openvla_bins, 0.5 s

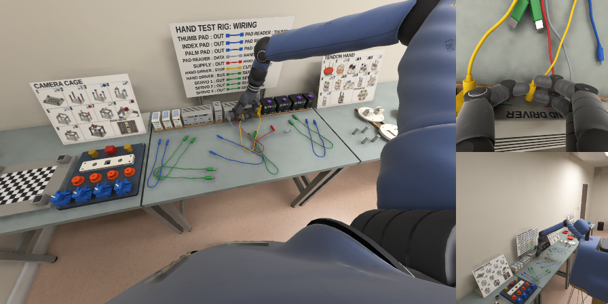R 87 -195 884, -20 63 75, -91 17 -38, 5, tips 0 -15 158, 15 12 160, -15 13 160. Base. Head -12 52. Camera 615, 0 -61 -79

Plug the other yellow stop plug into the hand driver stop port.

128 125 130 128 128 128 0 128 128 128 128 128 128 128 128 128 128 128 128 128 128
